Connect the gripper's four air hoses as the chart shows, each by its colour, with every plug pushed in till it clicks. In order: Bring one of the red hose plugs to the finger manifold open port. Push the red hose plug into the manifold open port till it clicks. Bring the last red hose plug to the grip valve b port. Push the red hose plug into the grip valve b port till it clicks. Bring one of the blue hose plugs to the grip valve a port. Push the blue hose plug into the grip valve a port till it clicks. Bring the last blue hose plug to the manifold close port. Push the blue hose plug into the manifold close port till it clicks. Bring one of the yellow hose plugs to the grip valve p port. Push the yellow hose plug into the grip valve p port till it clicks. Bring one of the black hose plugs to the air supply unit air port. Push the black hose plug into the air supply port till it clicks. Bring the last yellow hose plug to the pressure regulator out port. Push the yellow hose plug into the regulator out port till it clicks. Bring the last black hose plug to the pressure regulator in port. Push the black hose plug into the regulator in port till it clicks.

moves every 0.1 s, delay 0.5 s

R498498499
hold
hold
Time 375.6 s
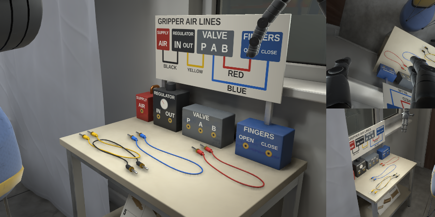C517 R569514409500600499409500540152t500408677i515590678m485590678e540406305

R499499500
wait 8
R499499498
R499500497
R500500497501501500500
R500500496
R501501495
R501503495501501501500
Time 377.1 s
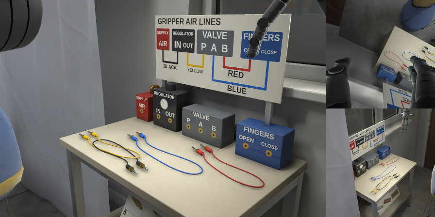C517 R570514410500600499409500540152t500408677i515590678m485590678e540406306

R501503495
R501503493501501501500
R501504492501501501500
R501505492501501501500
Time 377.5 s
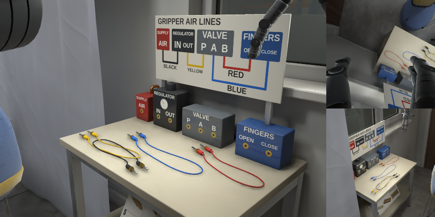C517 R570515408499600500409499541152t500408677i515590678m485590678e541407304

R501506493501501501500
R501507493502501501500
R501508492502501501500
R501508491502501502500e506518488
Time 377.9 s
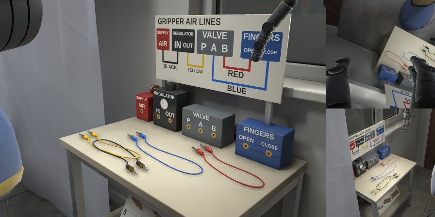C517 R571517406498600501409498542152t500408677i515590678m485590678e541410301

R501509492502501502500e507519489
R501510493502501502500e507519489
R501511493502501502500e506519489
R500512493502501502500e507521489
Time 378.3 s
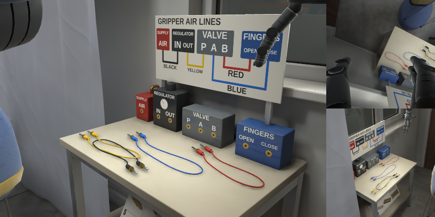C517 R572520403496600504410495544152t500408677i515590678m485590678e543414296

R499513493502501502500e506521489
R498514494502500502500e507522490
R498515495502500502500e507524491
R498515496502500502500e507524492
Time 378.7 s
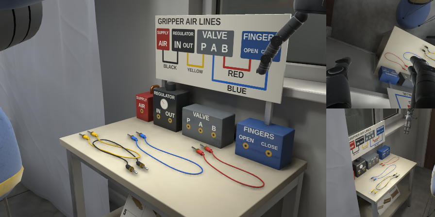C517 R573524400493600507411491545152t500408677i515590678m485590678e545421291

R497517497502500503500e508525492
R496517499502500503500e508525493
R495518500502500503500e509528494
R494518501502499503500e508527494
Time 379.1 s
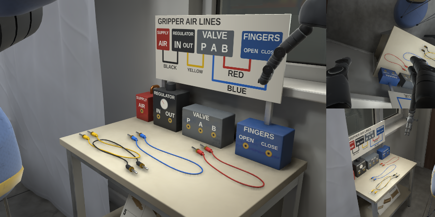C517 R574531397489599510412486545152t500408677i515590678m485590678e547430286

R493518502502499503500e508526496
R492519504502499503500e509529497
R491519506502498503500e509528498
R490519507502498503500e509527501
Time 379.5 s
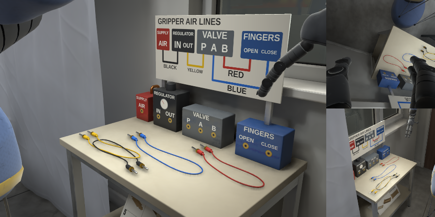C517 R573539396485598513413481545152t500408677i515590678m485590678e550440282

R489519508502498503500e508526500
R489519510503497502500e508527503
R488519512503496502500e509528505
R487518513502497503500e510528508
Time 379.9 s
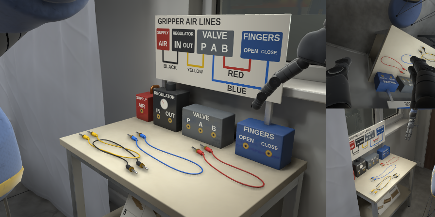C517 R570547397480597516413475543152t500408677i515590678m485590678e553452280

R486517515502497503500e510527510
R485517516502496502500e509524511
R484516517502495502500e509522512
R483515518502495502500e509522515
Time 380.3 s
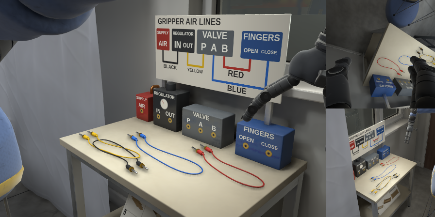C517 R566556401475595519413470539152t500408677i515590678m485590678e557463281

R483513519502495502500e510522514
R482513519502495501500e509521516
R482512521502494501500e509519519
R481512522502494501500
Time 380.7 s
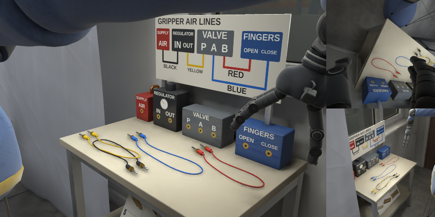C517 R561564408470593520412465533152t500408677i515590678m485590678e561475285

R482510521501494501500
R482508521501494500500
R481508521501494500500
R481506521502493500500
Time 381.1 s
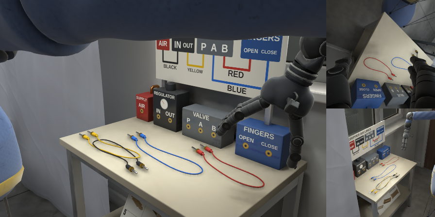C517 R554571415466592520411462525152t500408677i515590678m485590678e565484291

R482505521501493499500e508507523
R482504521501493498500e508501525
R480504523501492498500e508499528
R478505525501491498500e509501533
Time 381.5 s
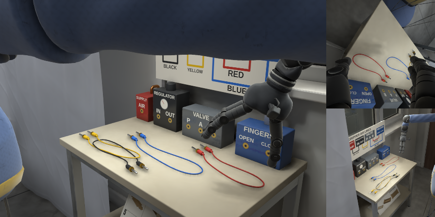C517 R546576425463591518410460516152t500408677i515590678m485590678e570492301

R478502527501491497500e509501536
R479500525501491497500e508501535
R483500520500492497500e505500529
R486499515500493497500e505496526
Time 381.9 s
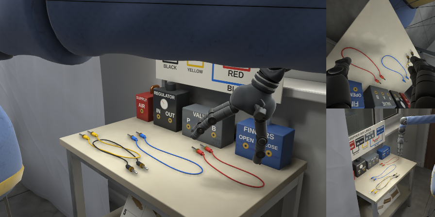C517 R540579433462591517408461507152t500408677i515590678m485590678e572496310

R486497516501494497500e505494525
R487497516501494497500e504494524
R488497515500494496500e503492525
R489497513500494496500e503491523
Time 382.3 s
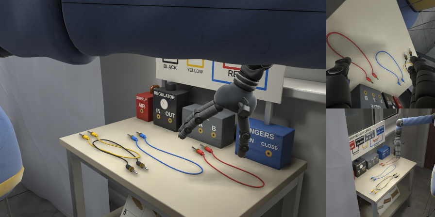C517 R532580443463592513407464496152t500408677i515590678m485590678e575496324

R491495512500494496500
R492495512500494496500
R492496511500494495500e501487521
R493495510500494495500e499481521
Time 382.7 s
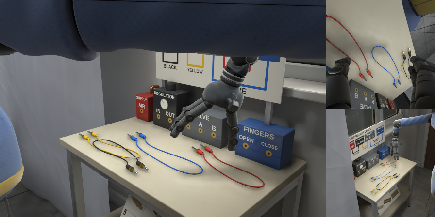C517 R527580450466594510406468486152t500408677i515590678m485590678e577494336

R494493510500495495500e498484521
R495494509500495495500e499488518
R496494508500495495500e499487516
R497494507499496496500e498486516
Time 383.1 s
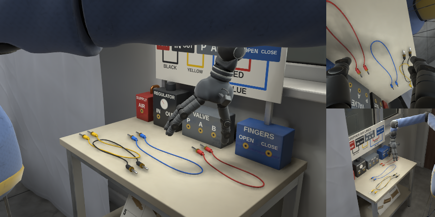C517 R523579455471595507406473478152t500408677i515590678m485590678e578491346

R497493507499496496500e498486516
R498493507500496495500e497485515
R498493506500496495500e498486512
R499494504499496495500e498488512
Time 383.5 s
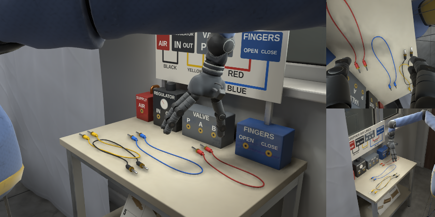C517 R521578460477597505407480470152t500408677i515590678m485590678e577484355

R500493504499497496500e497488512
R500494505500497496500e497488510
R500494504500497496500e497489509
R500493503500497496500e497488508
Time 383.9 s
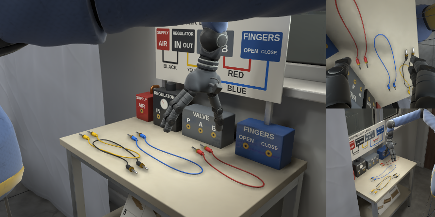C517 R521576462482598503408484465152t500408677i515590678m485590678e576477362

R501494503499498496500e498491508
R501494503499498496500e498490507
R500495502500498497500e497492506
R500494502500499497500e498493504
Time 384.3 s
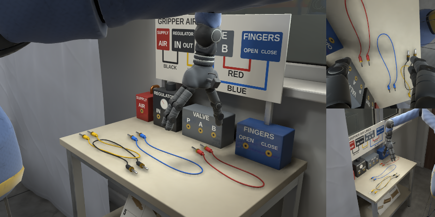C517 R521574465489599501409491460152t500408677i515590678m485590678e575471367

R501494501500499497500e498494504
R501496501e498494503
R500496501500499498500
R500496501
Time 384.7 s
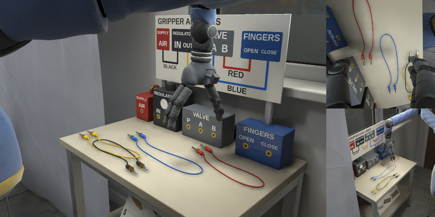C517 R522572466494600500410495456152t500408677i515590678m485590678e574466371

R499497500499499499500
R499497500
R499498500500499499500
hold
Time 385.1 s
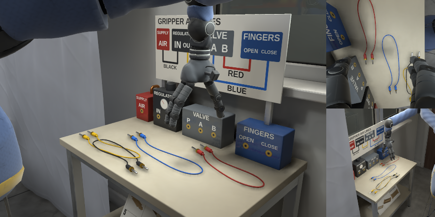C517 R523570467498600500411498455152t500408677i515590678m485590678e573462373

hold
hold
hold
R498498500
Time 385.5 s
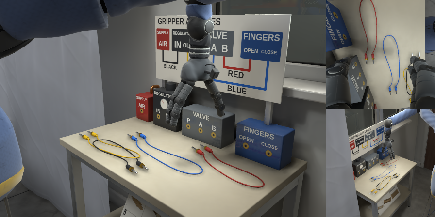C517 R524569468499600500411499454152t500408677i515590678m485590678e572461374

R497497499
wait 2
R499498500
hold
R499499500t500506500i500494500m500494500e500498499
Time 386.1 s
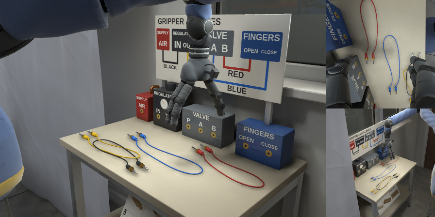C517 R524569468500600500412500453152t500408677i515590678m485590678e572461374

R498502501t500512500i500488500m500488500e499496501
R498505503t500511500i500489500m500489500e499497503
R499506504t500510499i500490499m500490499e498496505
R499507504t500507499i500489499m500489499e498496505
R498509504t500506500i500489500m500489500e499500505
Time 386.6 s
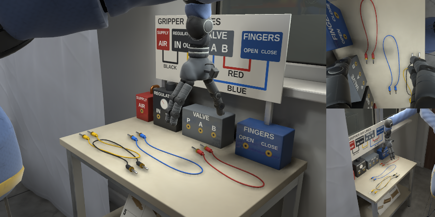C517 R523569468500600500412500453152t500408677i515590678m485590678e572461374

R498510504t500506500i500488500m500488500
R498511505t500507500i500487500m500487500
R498512505500499500500t500508500i500488500m500488500
R498513505t500508500i500488500m500488500
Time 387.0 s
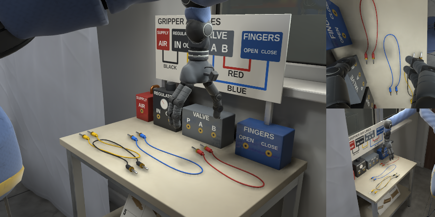C517 R523572469500600500412500453130t500423677i515575678m485575678e571458376

R498513505501499500500t500508500i500488500m500488500
R498512504501499500500t500509500i500495500m500495500
R499511503t500510500i500495500m500495500
R499511503500499500500t500510500
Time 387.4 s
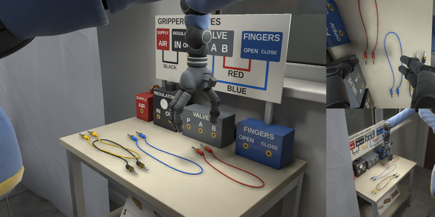C517 R523577471500600500412500453107t500431677i515560678m485560678e570459380

R499511503t500509500
R499510502t500503500i500495500m500495500
R498509501i500499500m500499500e500503503
R498508500t500505500i500497500m500497500
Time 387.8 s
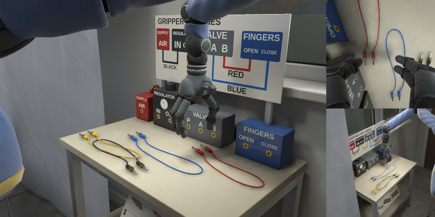C517 R523583473500600500413500451086t500441677i515549678m485549678e570462383

R498506500501499499500t500514498i500492499m500492499
R499506500t500501500i500501500m500501500
R499506500t500497500i500504500m500504500
R499505500500500500500t500494501
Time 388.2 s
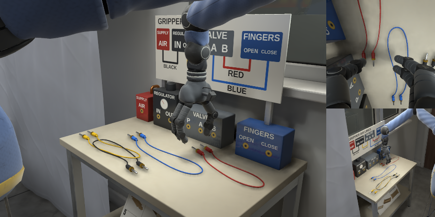C517 R523588475499600500413499451073t500450677i515545678m485545678e570464385

R499503500i500503500m500503500
R499502500
R499501500
hold
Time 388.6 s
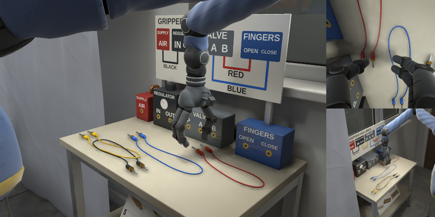C517 R523592475500600500413500450064t500456676i515542678m485542678e570465386

hold
R498499499
hold
hold
